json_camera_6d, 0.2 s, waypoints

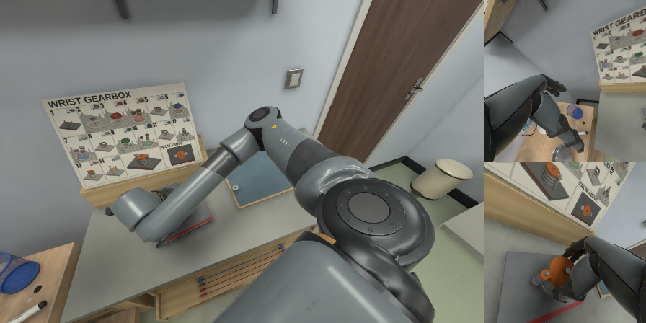R -231 155 583, 4 68 74, 12 -73 67, 65, tips 17 6 124, 27 87 125, 6 87 124, -14 43 56. L -438 35 205, 0 71 71, 88 33 -34, 96, tips 17 13 122, 29 -106 123, 6 -107 125, -18 -107 121. Base. Head -38 45. Camera 602, 0 -71 -71
{"right": {"position": [-0.231, 0.155, 0.583], "rotation": [-0.992, -0.066, 0.108, 0.122, -0.733, 0.669], "gripper": 0.065, "thumb": [0.017, 0.006, 0.124], "index": [0.027, 0.087, 0.125], "middle": [0.006, 0.087, 0.124], "ring": [-0.014, 0.043, 0.056]}, "left": {"position": [-0.438, 0.035, 0.205], "rotation": [0.474, -0.623, 0.623, 0.881, 0.333, -0.337], "gripper": 0.096, "thumb": [0.017, 0.013, 0.122], "index": [0.029, -0.106, 0.123], "middle": [0.006, -0.107, 0.125], "ring": [-0.018, -0.107, 0.121]}, "base": [0.000, 0.000, 0.000], "head": [-0.671, 0.786]}

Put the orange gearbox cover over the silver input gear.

{"right": {"position": [-0.231, 0.154, 0.582], "rotation": [-0.992, -0.067, 0.106, 0.121, -0.732, 0.670], "gripper": 0.071, "thumb": [0.016, 0.002, 0.124], "index": [0.027, 0.090, 0.125], "middle": [0.006, 0.090, 0.124], "ring": [-0.013, 0.042, 0.057]}, "left": {"position": [-0.437, 0.036, 0.205], "rotation": [0.489, -0.617, 0.617, 0.873, 0.344, -0.347], "gripper": 0.096, "thumb": [0.017, 0.013, 0.122], "index": [0.029, -0.106, 0.123], "middle": [0.006, -0.107, 0.125], "ring": [-0.018, -0.107, 0.121]}, "base": [0.000, 0.000, 0.001], "head": [-0.670, 0.786]}
